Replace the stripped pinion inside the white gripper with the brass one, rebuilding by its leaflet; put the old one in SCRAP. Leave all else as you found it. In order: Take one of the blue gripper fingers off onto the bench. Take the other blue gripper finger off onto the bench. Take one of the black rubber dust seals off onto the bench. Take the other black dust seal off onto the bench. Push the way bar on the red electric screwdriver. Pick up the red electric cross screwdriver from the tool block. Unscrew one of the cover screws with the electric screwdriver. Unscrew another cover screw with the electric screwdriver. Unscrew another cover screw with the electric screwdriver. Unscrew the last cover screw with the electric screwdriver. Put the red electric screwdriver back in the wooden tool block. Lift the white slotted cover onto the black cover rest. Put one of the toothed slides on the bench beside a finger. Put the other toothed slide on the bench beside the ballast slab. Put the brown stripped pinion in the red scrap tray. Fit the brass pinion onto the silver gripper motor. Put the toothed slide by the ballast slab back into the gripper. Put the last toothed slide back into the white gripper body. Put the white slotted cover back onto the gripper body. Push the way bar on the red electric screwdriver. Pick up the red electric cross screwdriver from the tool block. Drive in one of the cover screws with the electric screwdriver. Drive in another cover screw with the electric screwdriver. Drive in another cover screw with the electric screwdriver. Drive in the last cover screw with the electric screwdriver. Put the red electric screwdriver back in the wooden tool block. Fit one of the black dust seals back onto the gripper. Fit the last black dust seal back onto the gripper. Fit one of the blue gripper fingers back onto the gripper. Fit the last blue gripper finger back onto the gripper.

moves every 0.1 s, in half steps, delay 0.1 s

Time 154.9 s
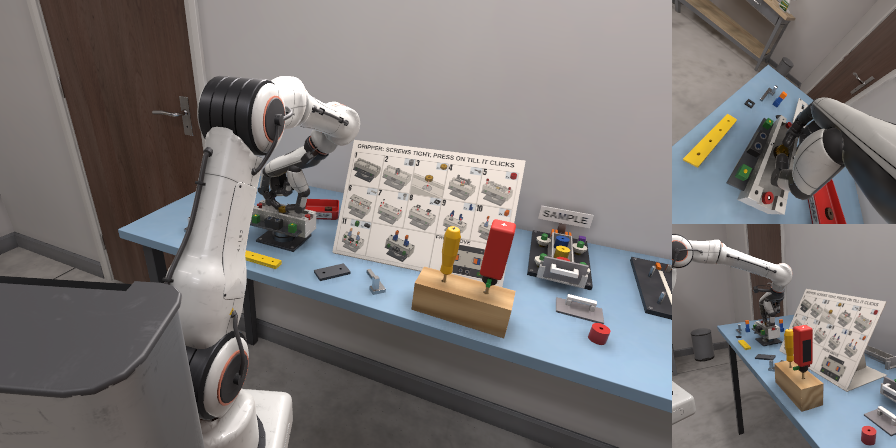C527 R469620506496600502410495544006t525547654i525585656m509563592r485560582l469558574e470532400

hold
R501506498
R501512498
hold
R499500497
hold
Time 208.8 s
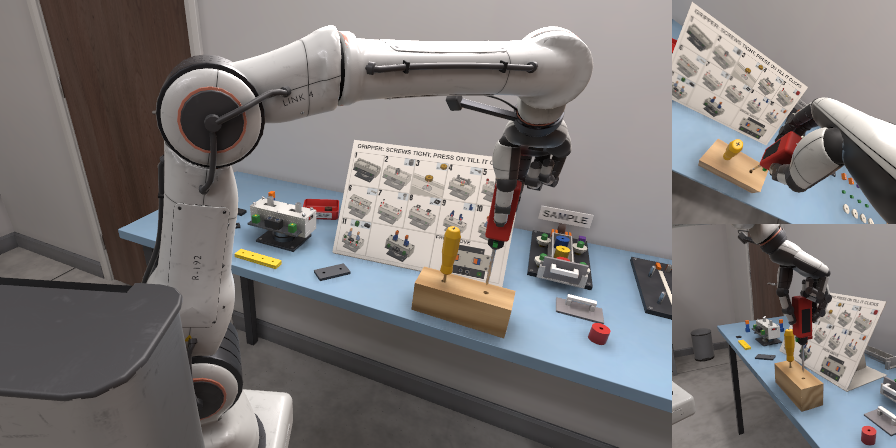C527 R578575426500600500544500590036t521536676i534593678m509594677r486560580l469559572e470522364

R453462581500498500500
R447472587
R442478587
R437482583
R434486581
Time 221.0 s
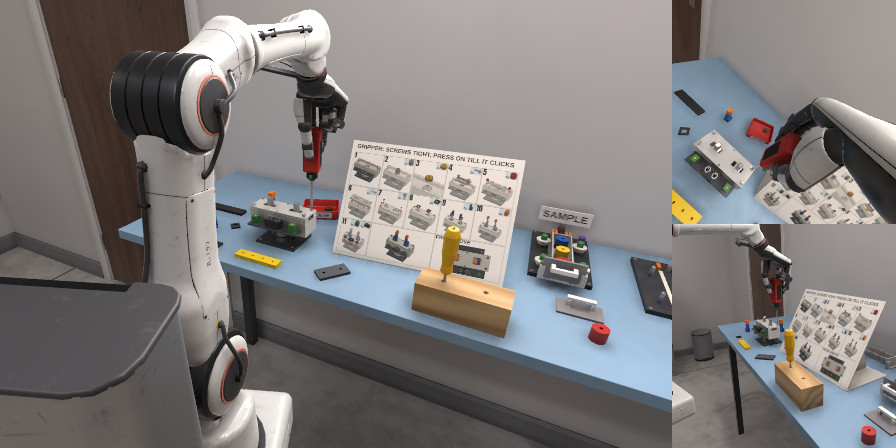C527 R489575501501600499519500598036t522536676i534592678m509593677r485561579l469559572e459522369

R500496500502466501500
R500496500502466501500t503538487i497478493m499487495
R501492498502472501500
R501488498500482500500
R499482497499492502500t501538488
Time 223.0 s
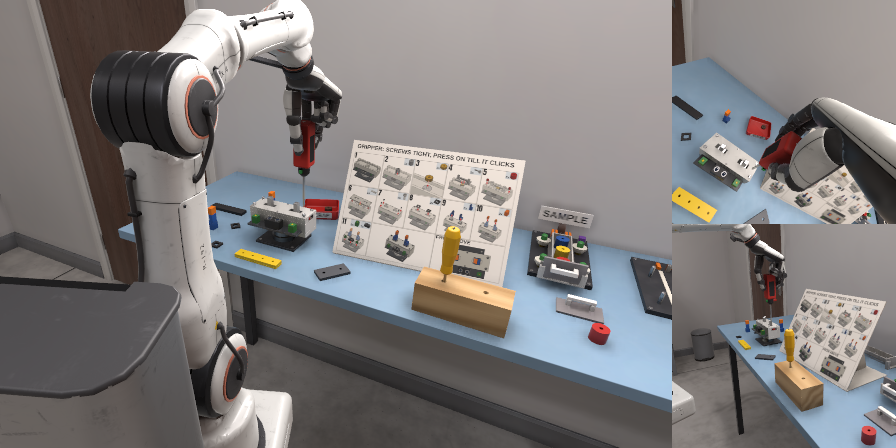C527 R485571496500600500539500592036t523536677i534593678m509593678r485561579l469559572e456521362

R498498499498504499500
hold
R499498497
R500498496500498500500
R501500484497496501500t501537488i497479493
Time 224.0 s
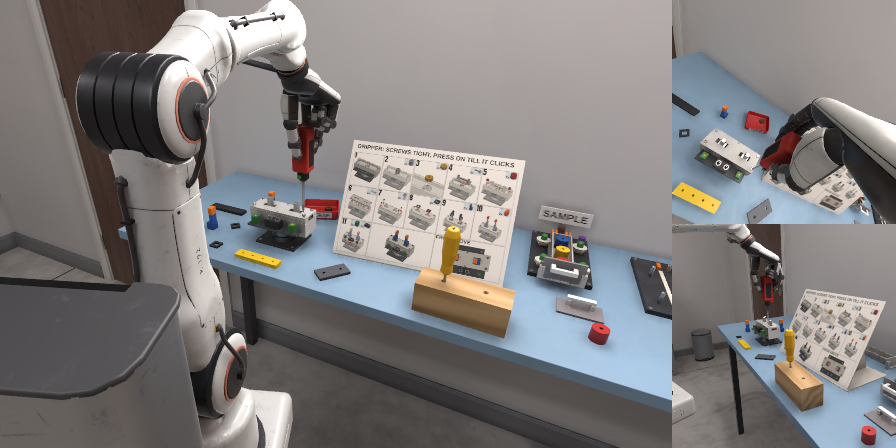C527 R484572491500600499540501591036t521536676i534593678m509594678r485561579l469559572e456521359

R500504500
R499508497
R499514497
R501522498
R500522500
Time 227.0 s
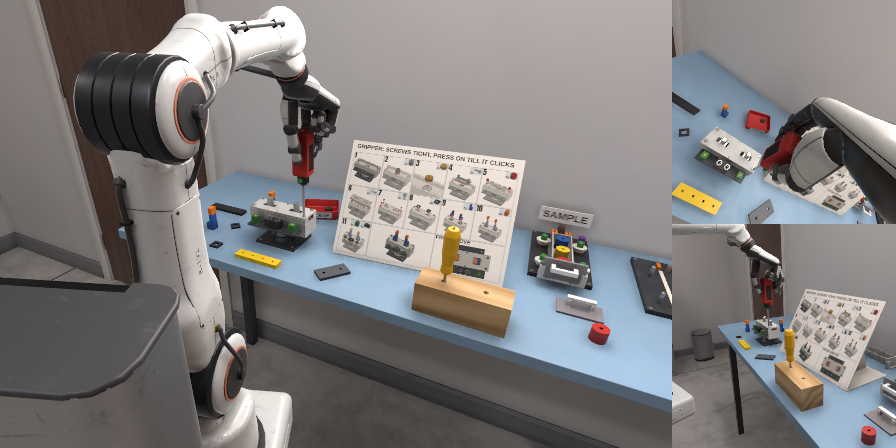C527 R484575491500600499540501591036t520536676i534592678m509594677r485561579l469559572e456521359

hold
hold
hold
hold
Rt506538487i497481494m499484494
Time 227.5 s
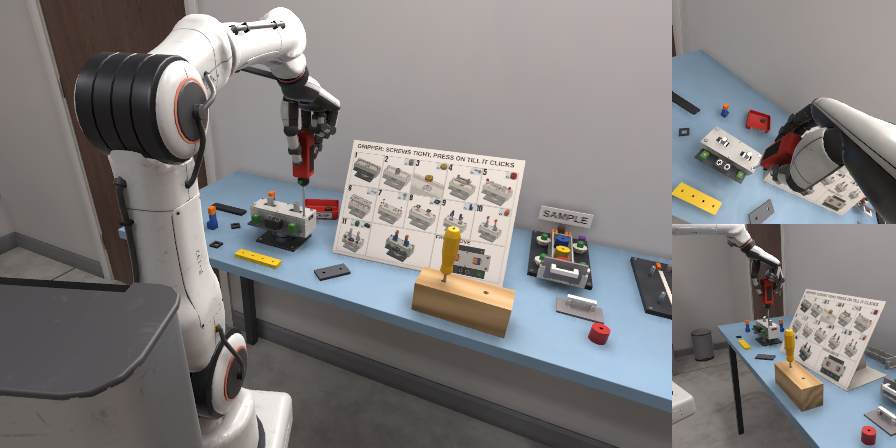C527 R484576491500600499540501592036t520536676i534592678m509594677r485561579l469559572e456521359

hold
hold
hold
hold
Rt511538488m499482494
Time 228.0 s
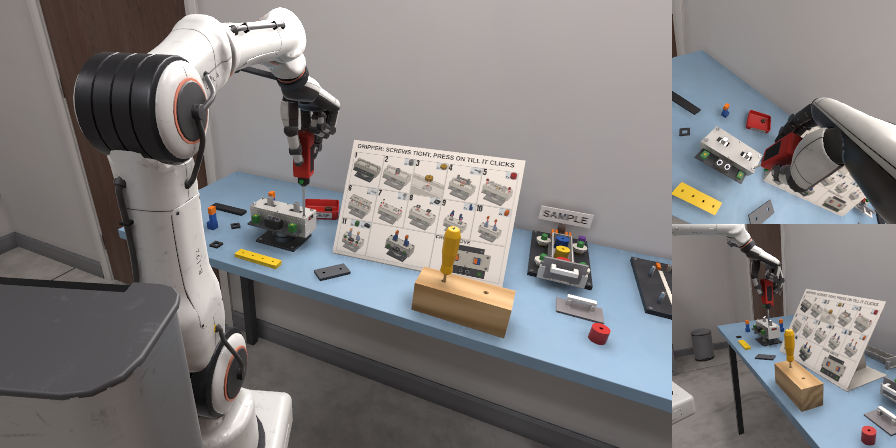C527 R484576492500600499540500592036t516536676i534591677m509595677r485561579l469559572e456521359

hold
Rt516539488i497485496
Rt518539487
R504510498497502501500
R504506498497490501500t519539487i497486495m498481493
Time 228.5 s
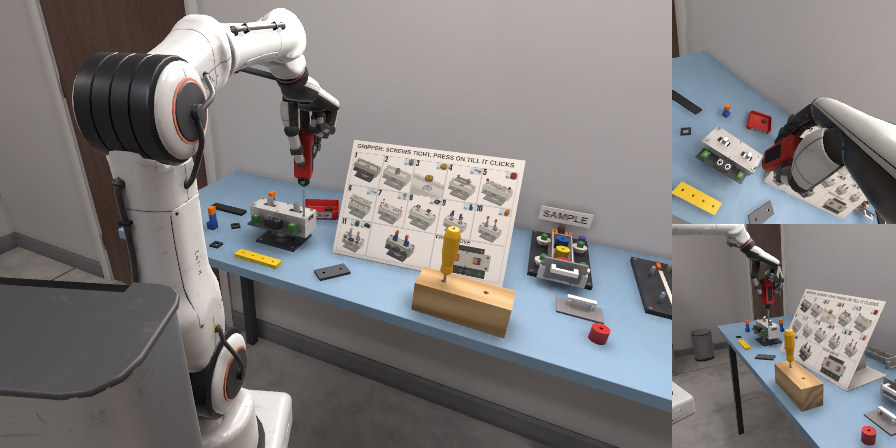C527 R484576492501600500538500592035t512536676i534589677m510596677r485561579l469559572e456521358

R504502498497476501500
R504500498497470501500t518540487i497484495
R501500498497468501500
R501500498500468500500
R501498498500466500500i497481493m498484494
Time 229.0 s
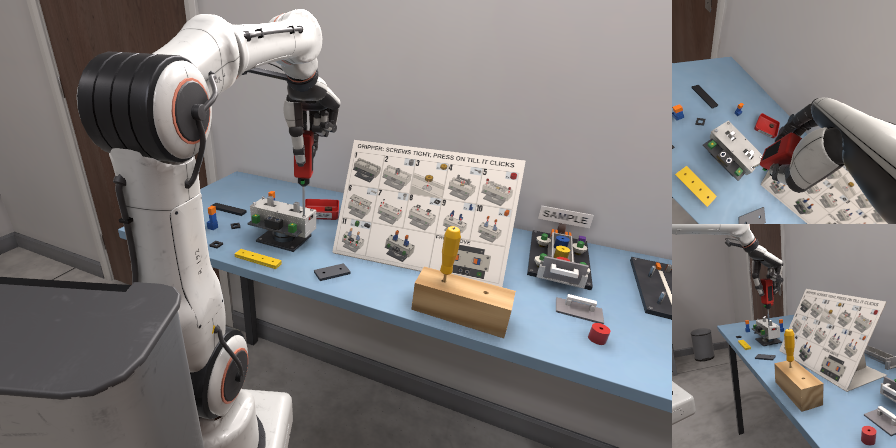C527 R484575491501600499515501599036t522536676i534592678m509594677r485561579l469559572e456521360

R501498498500466500500t506539486i497480493
R501496498500468500500
R501492498499474502500t501538487i498478493m500487495
R501488498499484502500
R501482498
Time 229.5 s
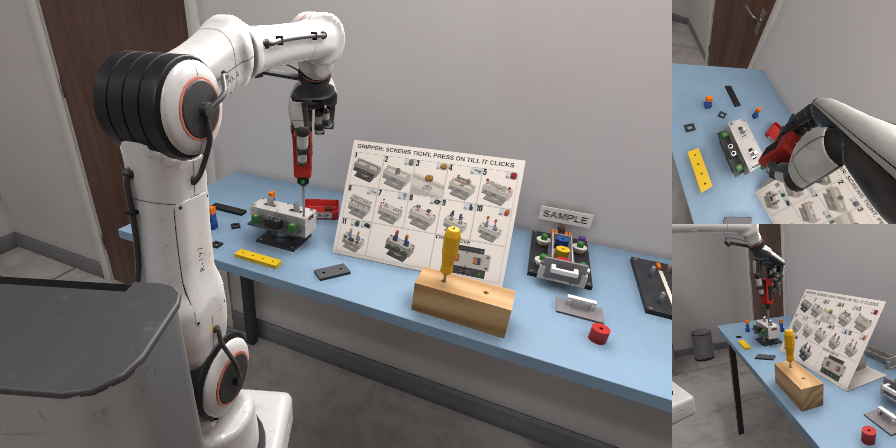C527 R484575492501600499484501599035t528536676i533594678m508592677r485561579l469559572e458521364

R499482497t500538487
hold
hold
R501498498
Rt500537487
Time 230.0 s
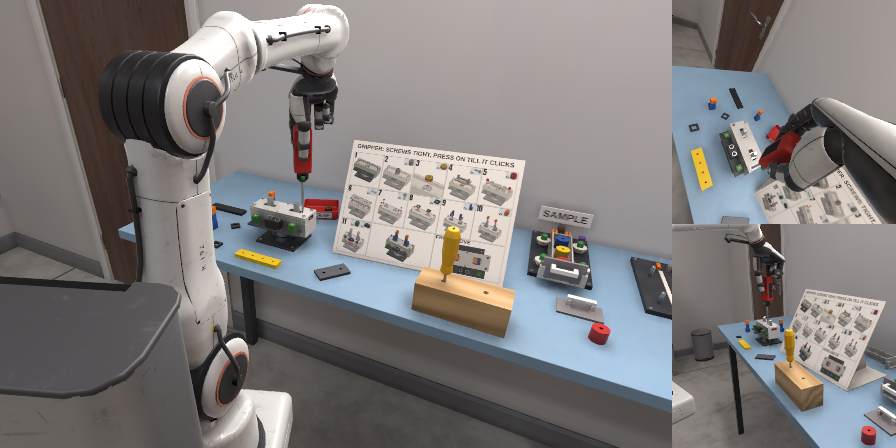C527 R484573491501600499481501598036t525537676i534594678m509593678r485561579l469559572e458521365

R500494500
R491486504500506500500
R477476509500514500500
R459470519500520500500
R444470528500528500500
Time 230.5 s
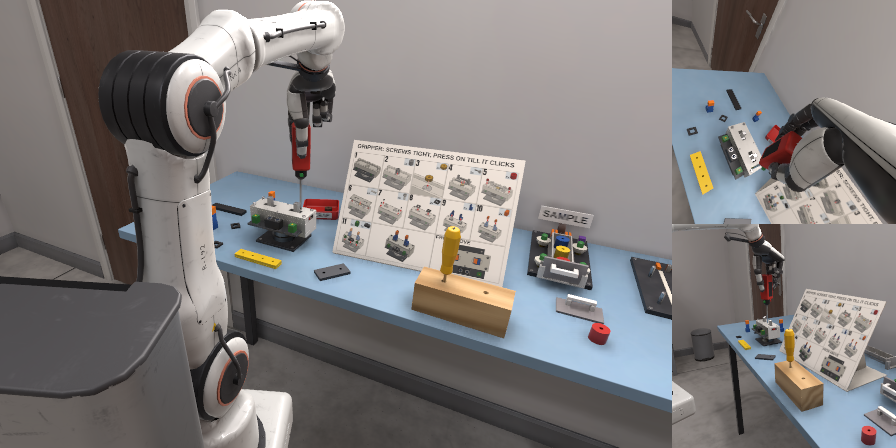C527 R481570493501600499488501599036t523537676i534593678m509594678r485561579l469559572e458521365

R433478533500532500500
R427484536503532499500t501537487i497479493m499484493
R427490536503532499500
R427494536500532500500
R432506535499532502500
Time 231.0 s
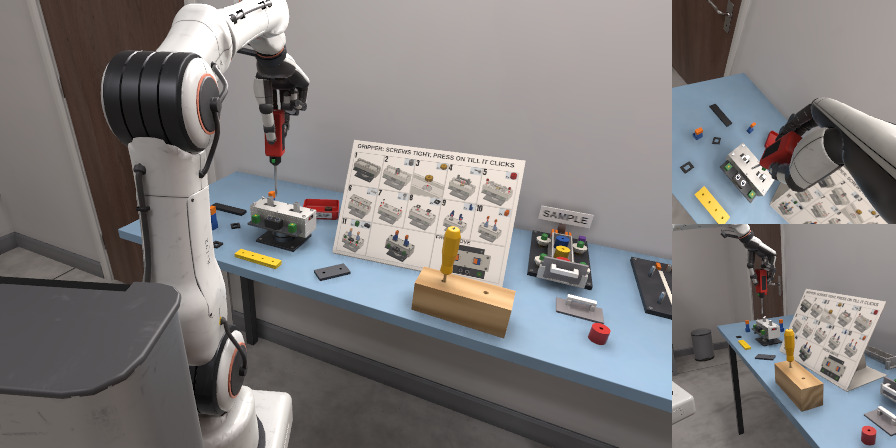C527 R463565503501600499519501598036t522537676i533593678m508594678r485561579l469559572e456522371

R439516532502530501500
R458522521502522501500
R477524509500516500500
R494514501
R498504499t501536488
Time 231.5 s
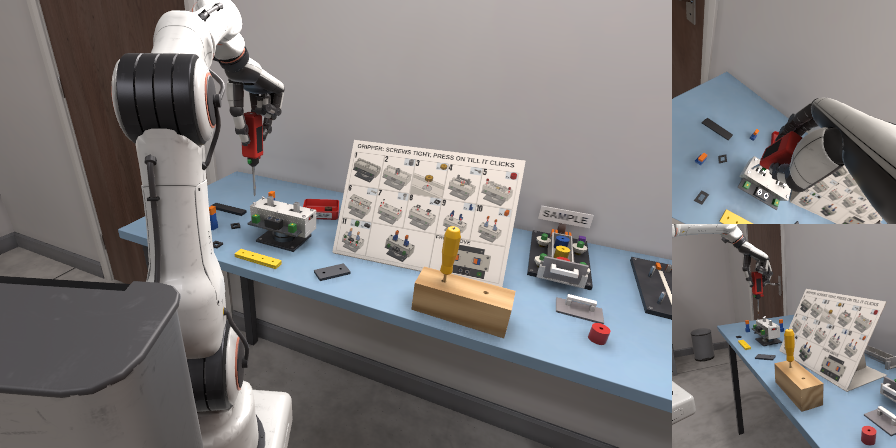C527 R451571510501600498541501591036t522537676i533593678m508594678r485561579l469559572e454523377

hold
hold
R500496488502502501500
R499496480503504499500
R499500483
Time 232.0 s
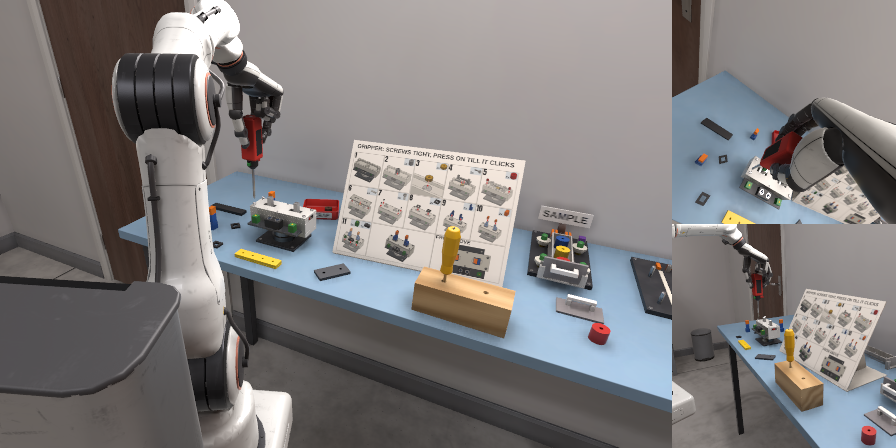C527 R451572510500600499541501591036t520537676i533593678m508595678r485561579l469559572e454523376

R500504493
R501504498
R501502498
R501506498
R501510498
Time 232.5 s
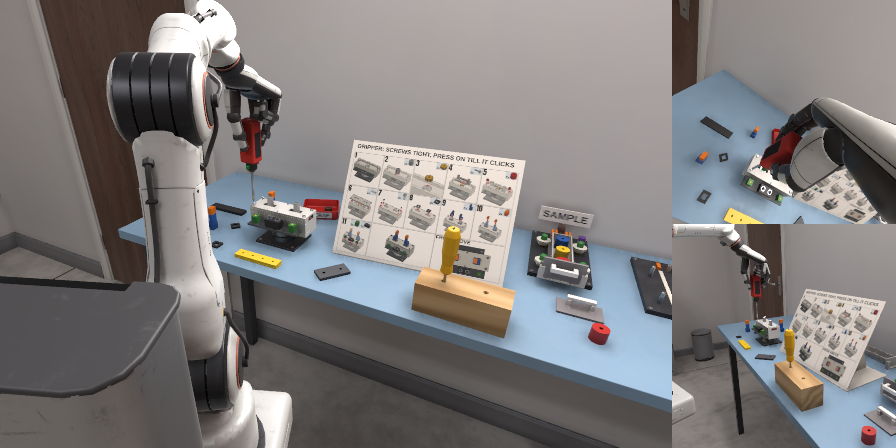C527 R450573508501600500542500591036t520537676i533593678m508595678r485561579l469559572e454522374

R502512497
R500516496
R499518497
hold
hold
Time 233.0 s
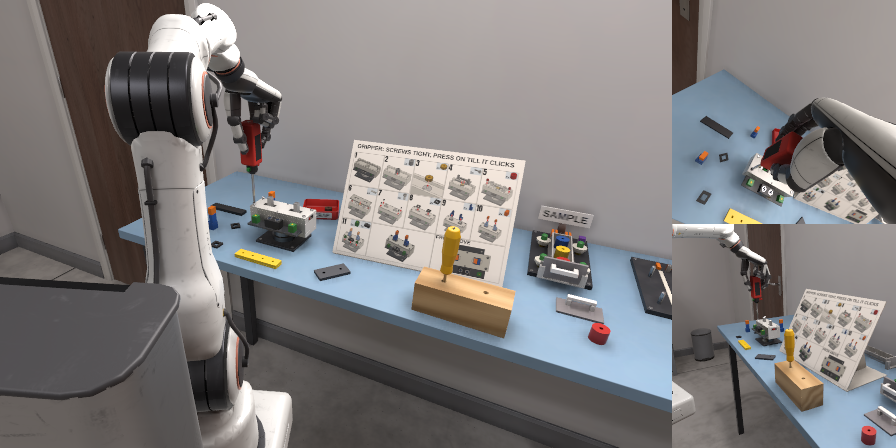C527 R450574508501600500542499591036t519537676i533593678m508595677r485561579l469559572e454522374

hold
hold
hold
hold
hold
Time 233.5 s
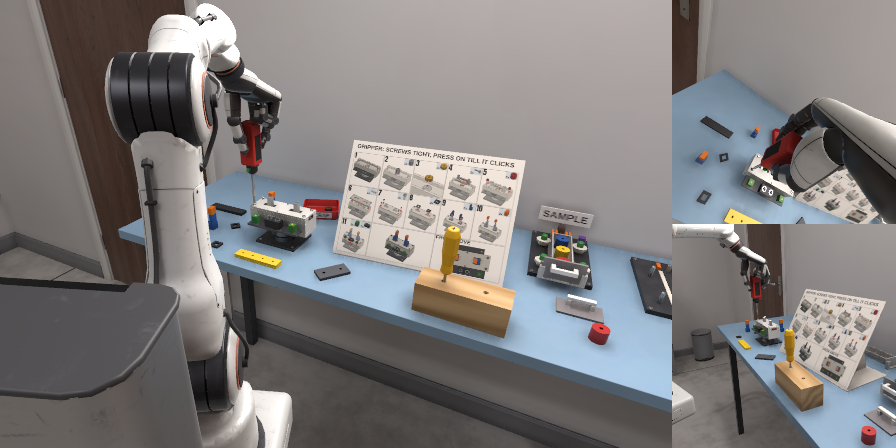C527 R450575508501600500542499591036t519537676i533593678m508595677r485561579l469559572e454522374

hold
R501516498
hold
hold
hold
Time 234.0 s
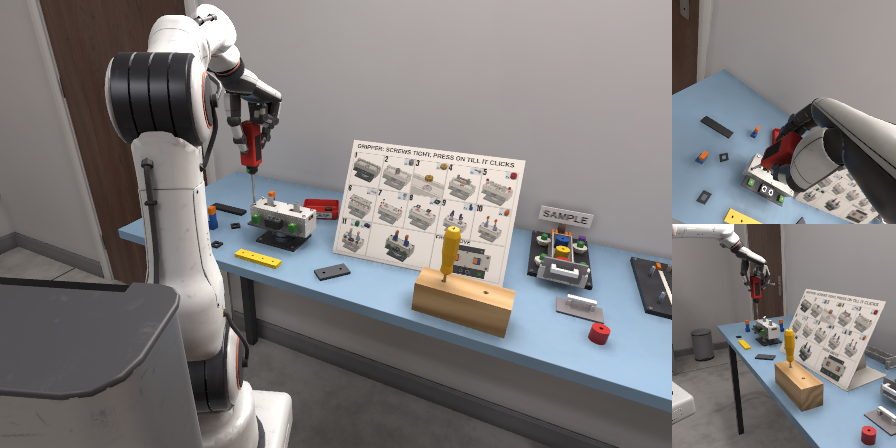C527 R450575508501600500542499591036t519537676i533593678m508595677r485561579l469559572e454522374

hold
hold
hold
hold
hold
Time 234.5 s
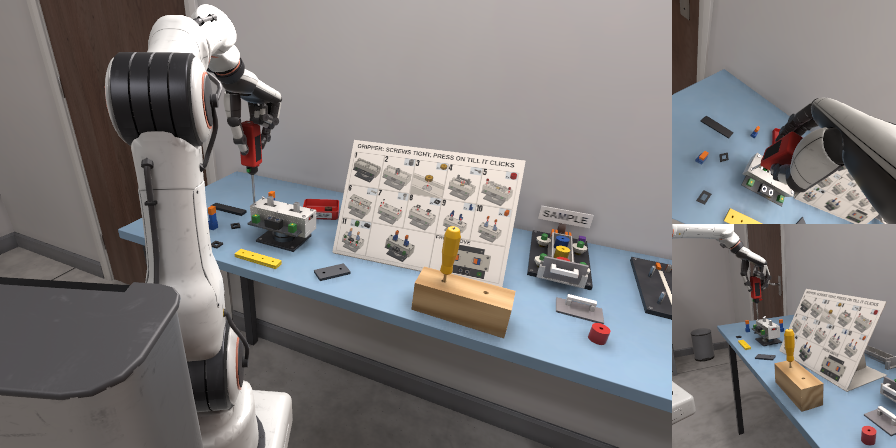C527 R450575508501600500542499591036t519537676i533593678m508595677r485561579l469559572e454522374

R501514498
hold
R501514498
hold
Rt505537488i498480494m500483494
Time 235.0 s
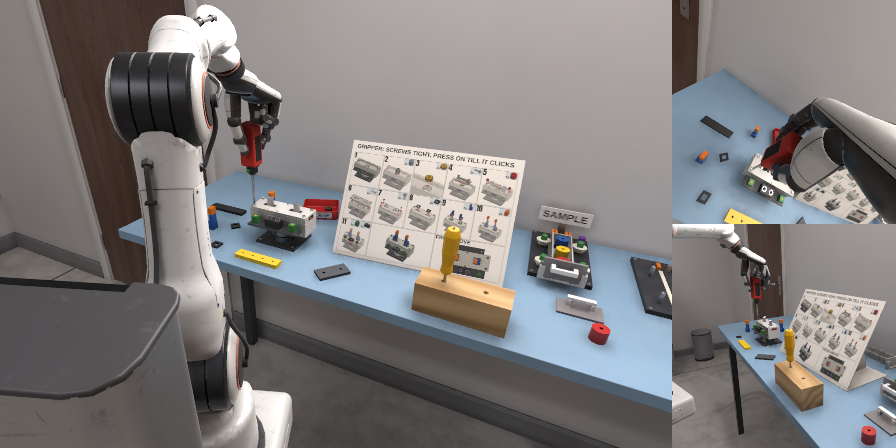C527 R450575508501600500542499591036t519537676i533593678m508595677r485561579l469559572e454522374

R501514498
hold
hold
hold
hold
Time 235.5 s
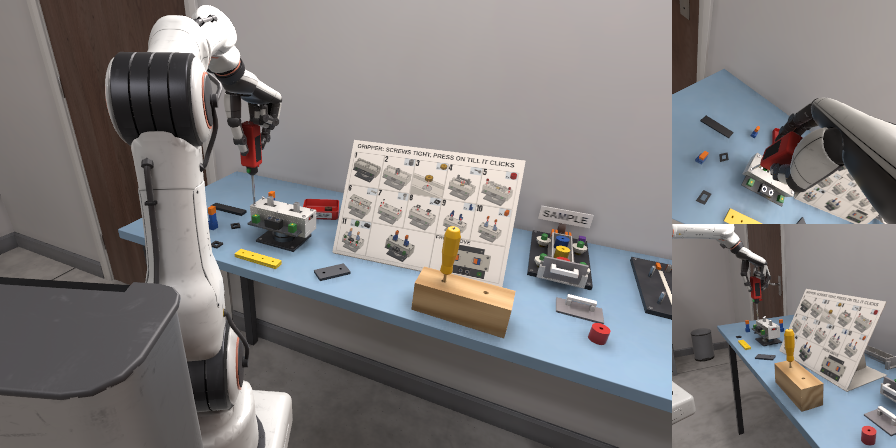C527 R450575508501600500542499591036t520537676i534592678m510595677r485561579l469559572e454522374

hold
hold
hold
hold
hold
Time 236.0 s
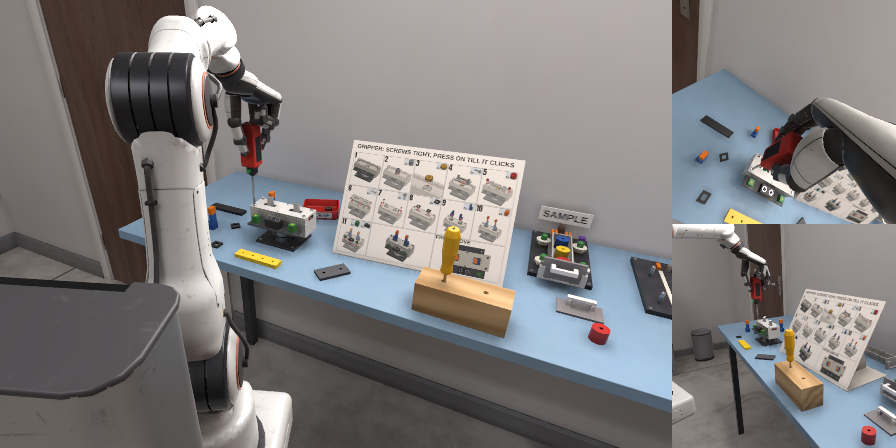C527 R450575508501600500542499591036t519537676i534592678m510595677r485561579l469559572e454522374

hold
hold
Rt509537488
hold
Rt514538488i497483495m498480493
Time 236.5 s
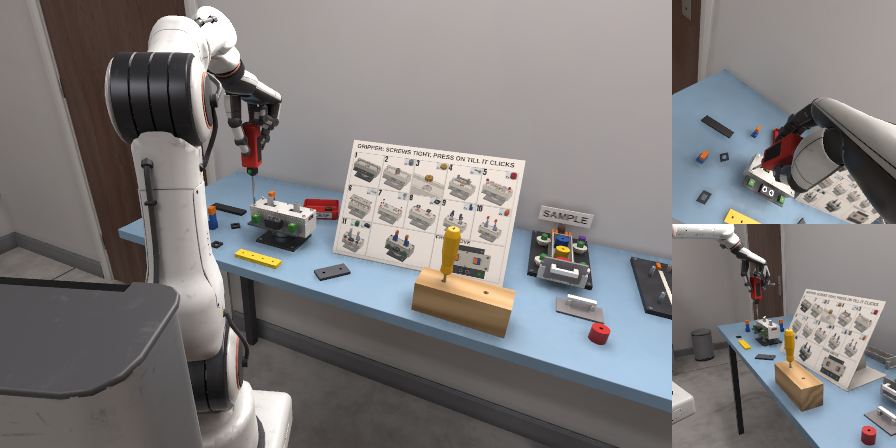C527 R450576508501600500541499591035t514537676i534590677m510596678r485561579l469559572e454522373

R504510498497504501500
Rt519539487i497486495
hold
R504510498497502501500t521539487
R504504498497490501500
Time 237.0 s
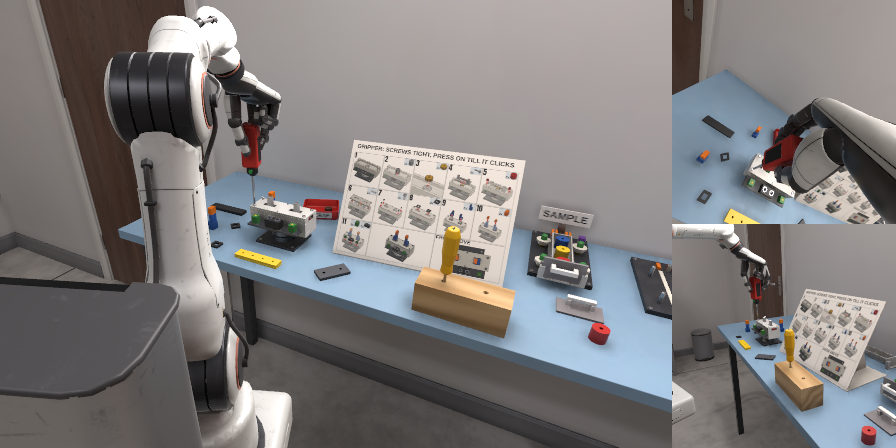C527 R450576508501600501540499592035t511536676i534588677m511596677r485561579l469559572e454522373

R504500498497476501500t522539487m497480493
R503498499498470499500
R503498499500468500500
R501498498501468503500i497482494m498483493
R501498498501468503500
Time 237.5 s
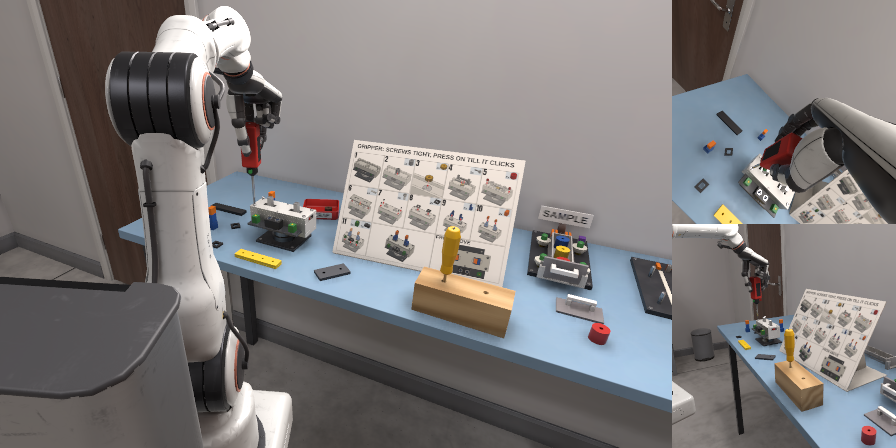C527 R450575508502600500513500599036t523536676i534592678m509594677r485561579l469559572e455522372

R501496498500468500500t509539487i497479493m499485494
R501494498500470500500t505539487
R502490497502476501500
R502486497502484501500t501538487m500488495
R502482497
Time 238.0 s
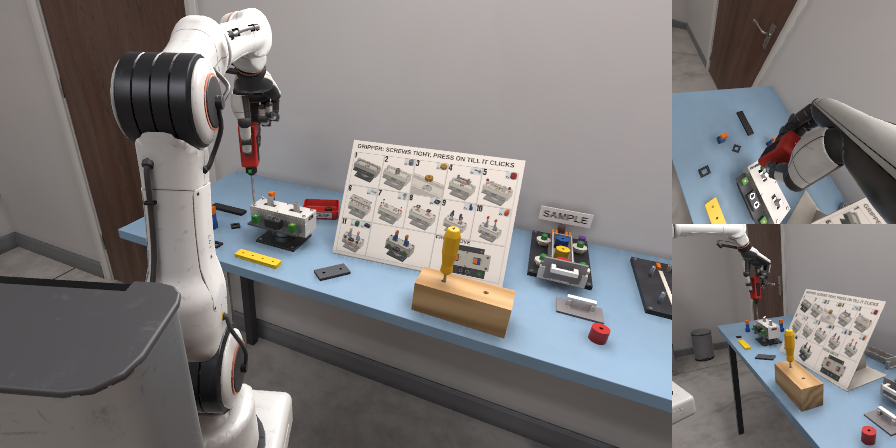C527 R450575508502600500486500599035t529536676i534593678m508591677r485561579l469559572e456522373

R503482499t500538487
R501486498
R501494498499500502500
Rt500538487m499486495
hold
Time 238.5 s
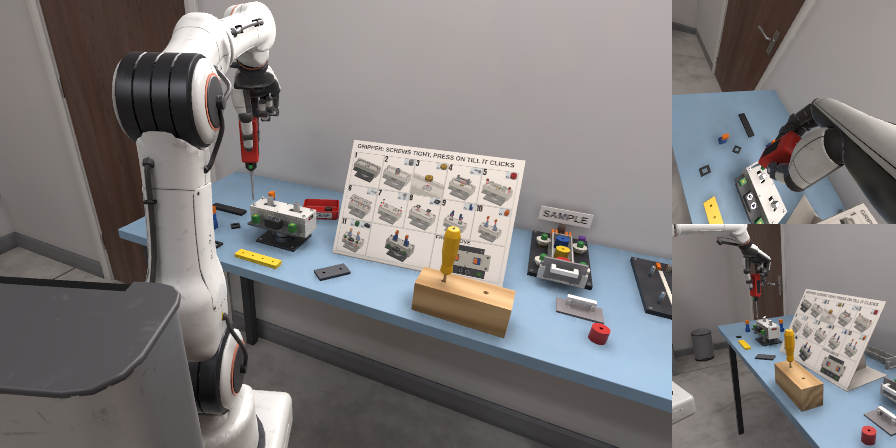C527 R450572508501600500483500599036t526536676i534593678m509592677r485561579l469559572e456522374

R499496497502502501500
R501494498502512501500
R501492498500522500500
R502492501498528499500
R502494504500532500500t501538488i497479494
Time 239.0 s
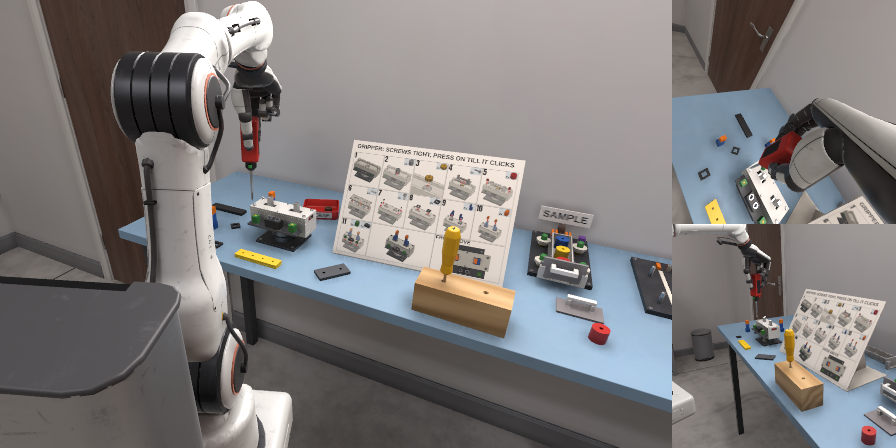C527 R450572508501600500491500600036t524536676i534593678m509593678r485561579l469559572e456522373

R502494504500536500500
R502494504501536498500
R502494504501536498500
R502494504500534500500
R502496504498530499500t501538487
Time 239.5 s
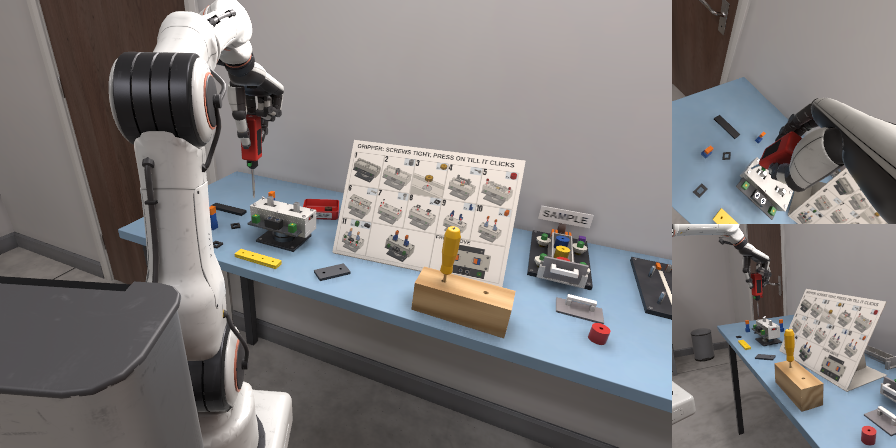C527 R451571510501600500525500597036t523536677i533593678m509593678r485561579l469559572e455522374

R501498503498526499500
R502498501
R501496498501504498500
hold
hold
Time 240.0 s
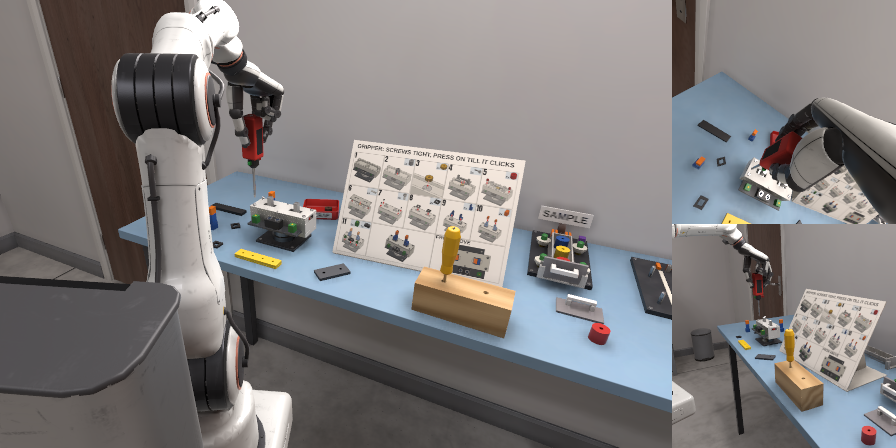C527 R451571511501600500543500590036t521537676i533593678m509594678r485561579l469559572e454523377

R502498497498498499500
hold
R510498511500500500500
R522498536501504498500
R525502539
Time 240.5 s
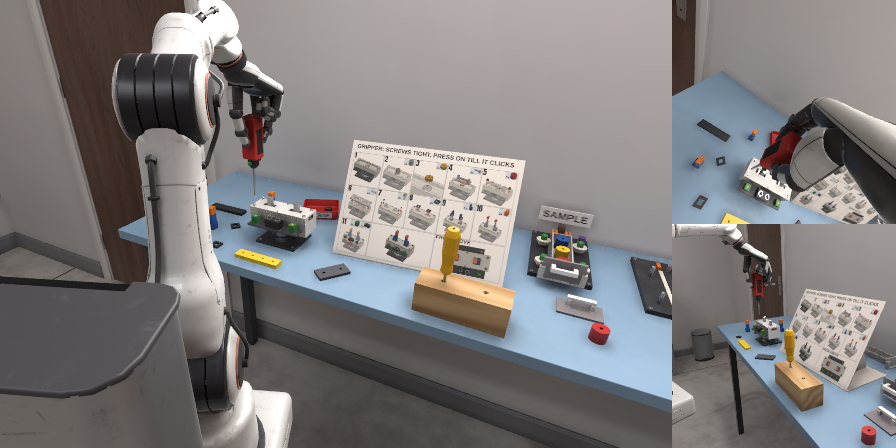C527 R452571512502600500542500591036t521537676i533593678m509594678r485561579l469559572e454523378

R512506522t502537487m500483493
R503502502
R500500496
R502502497
R501508498
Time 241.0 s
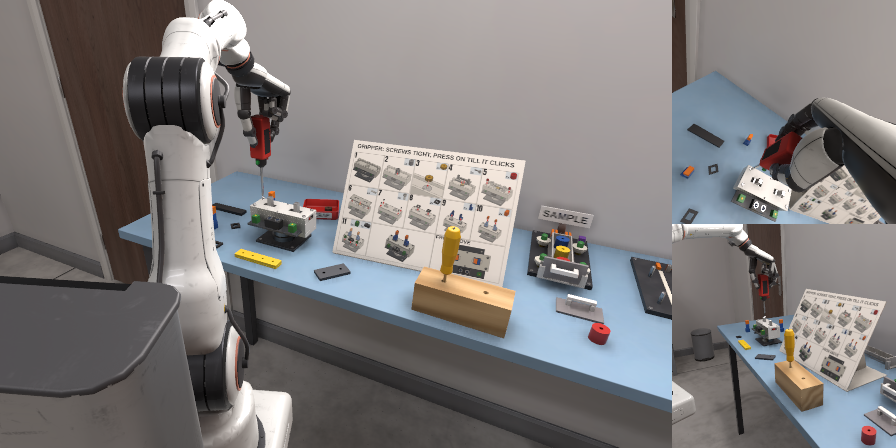C527 R455573517503600500544499590036t521537676i533592678m510594678r485561579l469559572e454524383

R501510498
R502518497
R501522498
R499522497
hold
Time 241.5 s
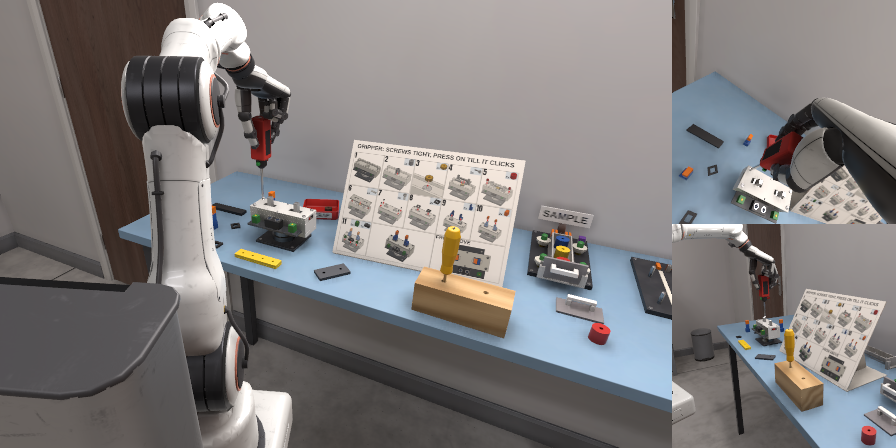C527 R455574517503600501544498590036t519537676i533592678m510595678r485561579l469559572e454524383

Rt506537488i498481494
hold
hold
R501520498
hold
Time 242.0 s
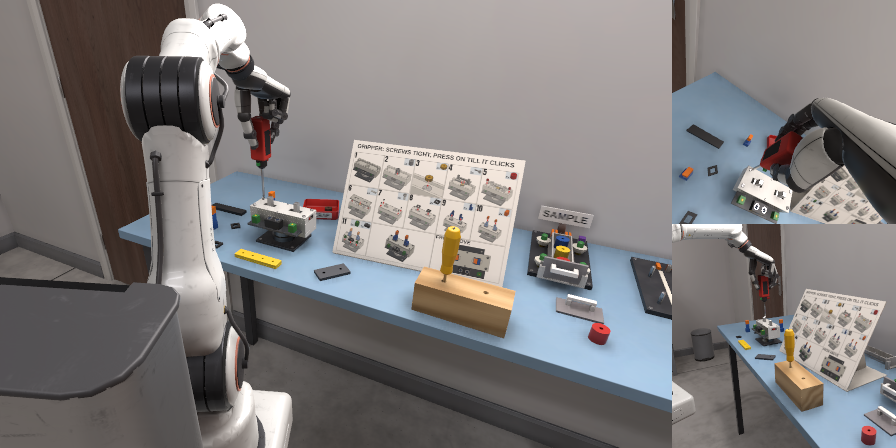C527 R455574517503600501543498590036t520537676i534592678m510594678r485561579l469559572e454524382

hold
hold
hold
hold
hold
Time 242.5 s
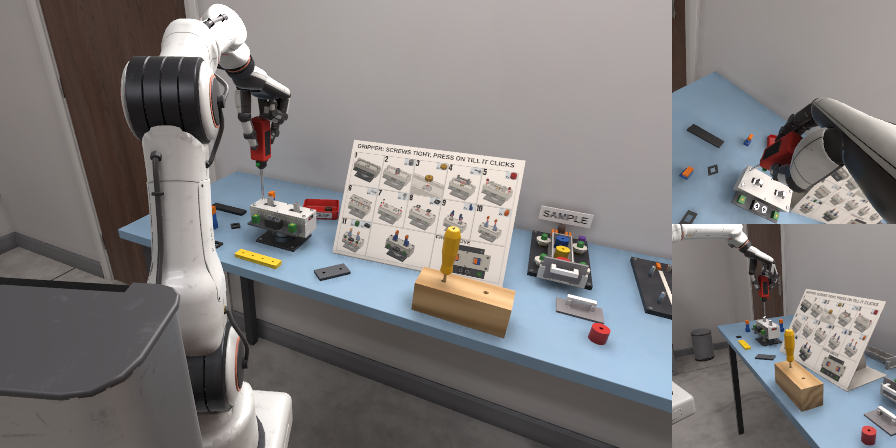C527 R455574517503600501543498590036t520536676i534592678m510594678r485561579l469559572e454524383

hold
R499518497
hold
hold
hold
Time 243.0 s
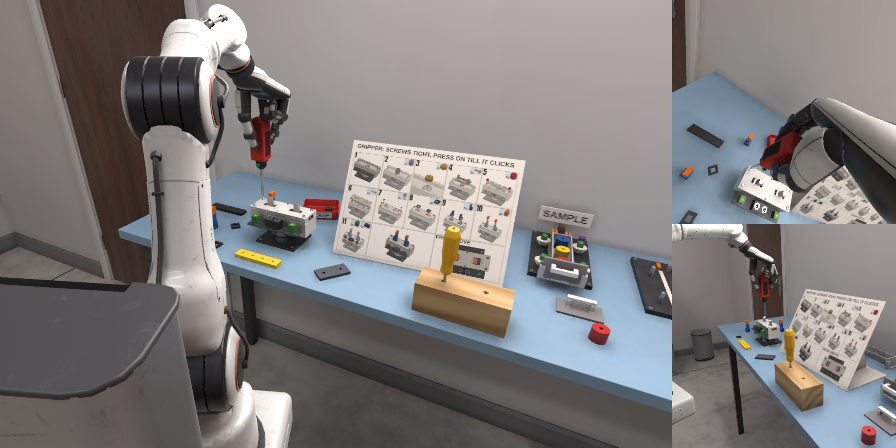C527 R455574517503600501543498590036t520536676i534592678m510594678r485561579l469559572e454524383

hold
hold
Rt504537488
hold
R499516497
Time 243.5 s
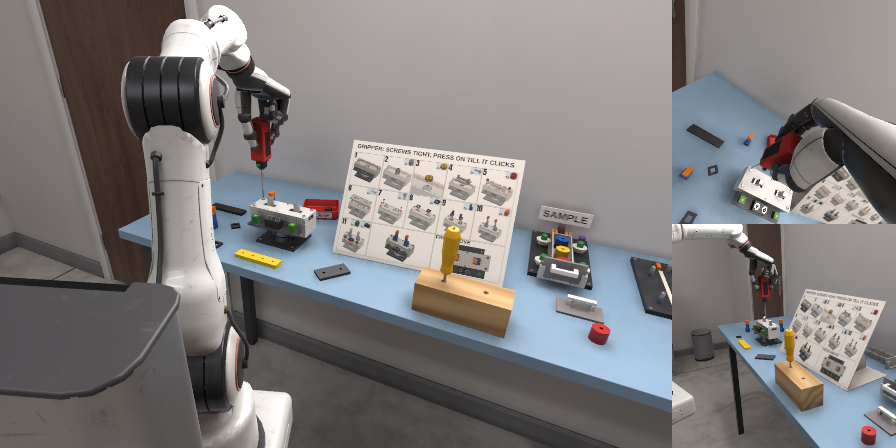C527 R455575517503600501544498590036t520536676i534592678m510594678r485561579l469559572e454524383

hold
hold
hold
hold
hold
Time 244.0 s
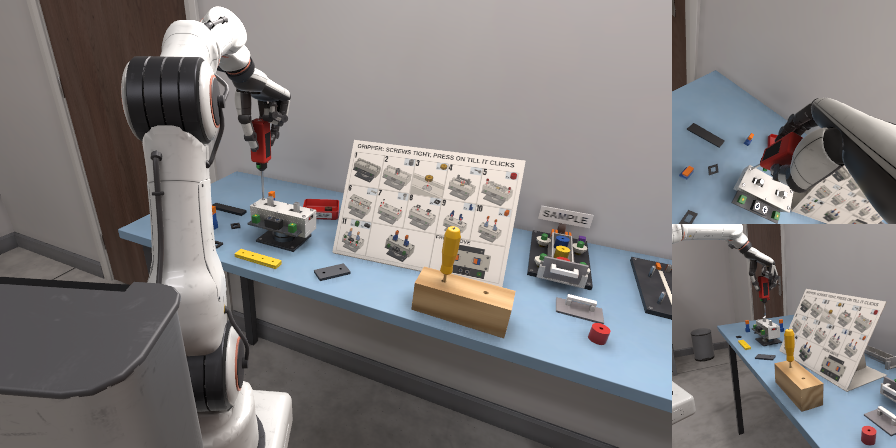C527 R455575517503600500543498590036t519536676i534592678m510595678r485561579l469559572e454524383

hold
hold
Rt513538488i497485495
Rt516538488
Rt519539488i497488496m497480493
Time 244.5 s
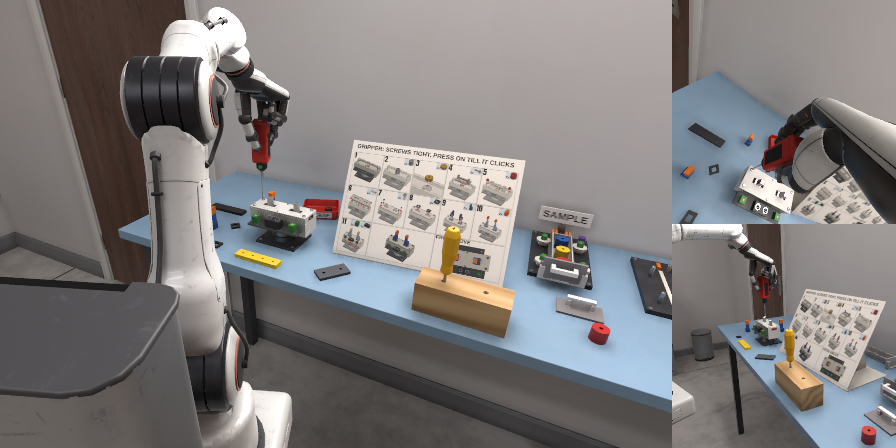C527 R454576517503600501542498591035t509536675i534588677m511596678r485561579l469559572e454524382

hold
Rt521539488i497487496
R504508498497504501500
R504504498497490501500t522539487
R504500498497476501500
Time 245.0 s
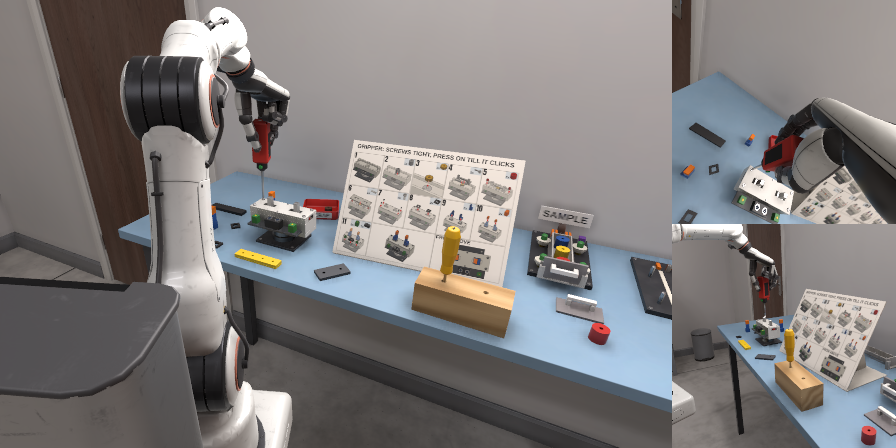C527 R454576517503600501539498592035t511536675i533588677m511596678r485561579l469559572e454524382

R504500498497470501500t521540487
R502498497500468500500
R502498497500468500500i497483494
R502498497500468500500
R501496498500468500500t509539486i497480493m498483493
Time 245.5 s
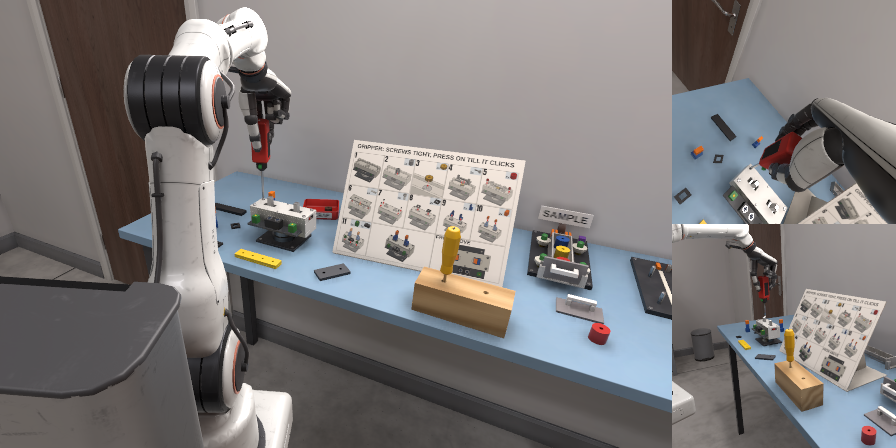C527 R455575517503600500508499600036t524536676i533593678m509594678r485561579l469559572e456524381

R501496498499468502500
R501490498501476503500t503538487m499486494
R501486498502484501500t501538487i498478493
R500480496t500538487
R502482497
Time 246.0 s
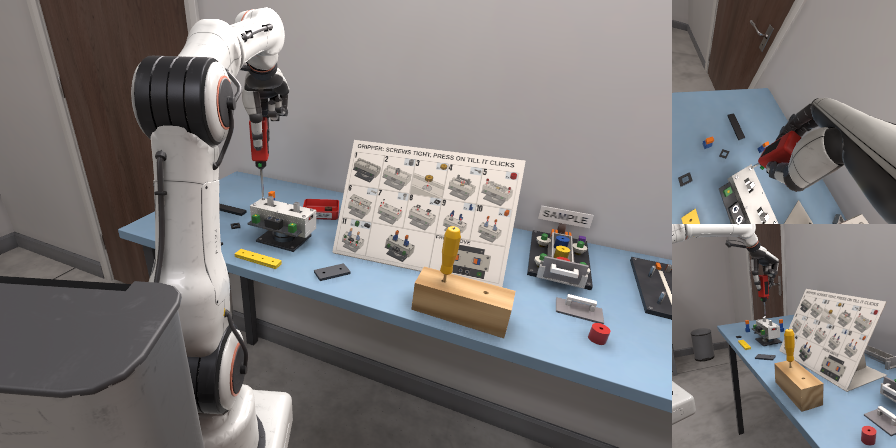C527 R455574517503600501484499599035t527537676i532594678m508592677r485561579l469559572e457524382

Rt499538487
R501494498
hold
Rt499537487
hold
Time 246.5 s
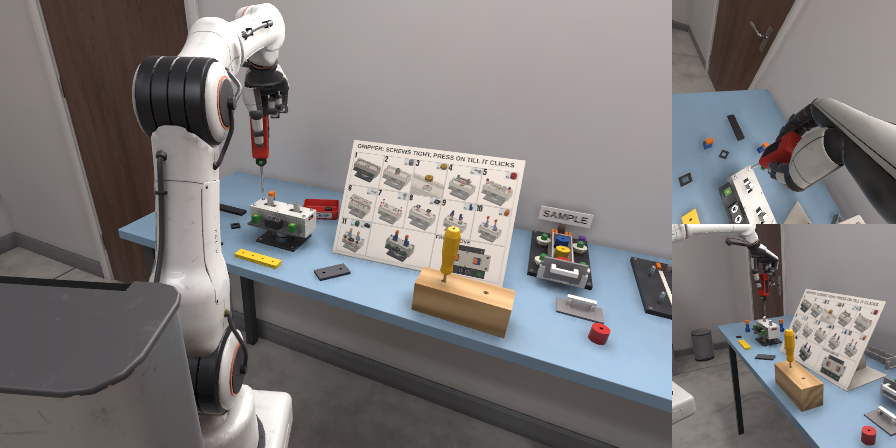C527 R455572517503600501484499599036t525537676i532594678m508593678r485561579l469559572e457524383

hold
R512476493500502500500
R527456491500504500500
R553444484502508501500t500537488i498479494
R577450480500510500500
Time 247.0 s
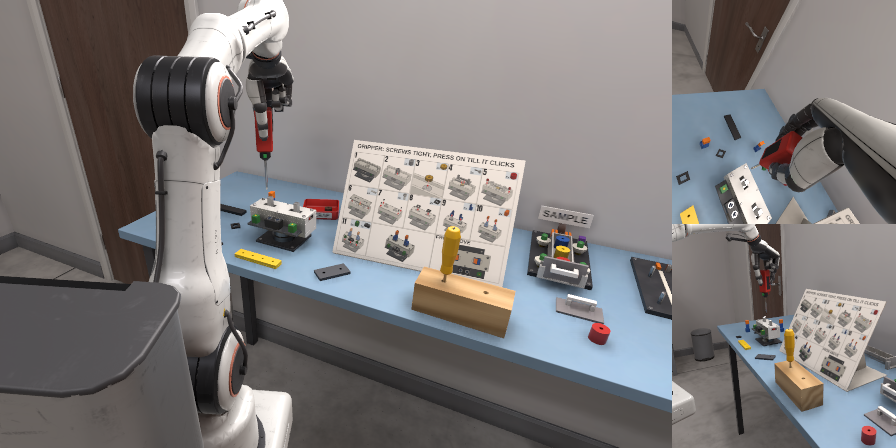C527 R459567516503600501487499599036t523537676i533594678m509594678r485561579l469559572e458524382

R593456474500510500500
R597464472500512500500
R595470466498512499500
R597472463498510499500
R597476460498510499500
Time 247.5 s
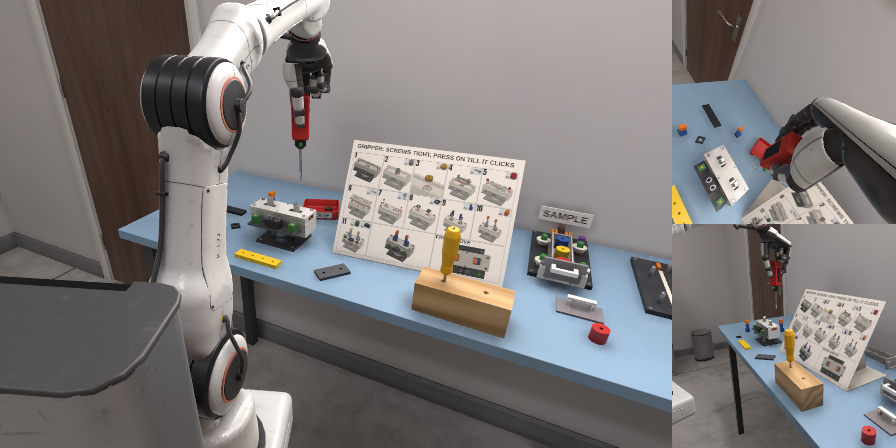C527 R484557509502600501497499600036t520537676i533592678m509595678r485561579l469559572e461524380

R596480457498512499500
R593484455498512499500
R595486452499512497500
R590488448499510497500
R589490446498510499500
